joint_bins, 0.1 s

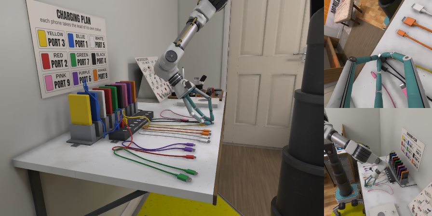R joints 66 43 -118 90 102 -76 40, 280 -292 18, -67 -3 -74, 74 3 -67, 10, tips 0 -4 199, 17 10 200, -6 8 199. Torso joints 519. Base. Camera 214 562 286, 30 -92 -25, -95 -30 -2

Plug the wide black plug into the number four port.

128 129 128 130 127 129 129 10 128 128 128 128 128 128 128 128 128 128 128 128 128
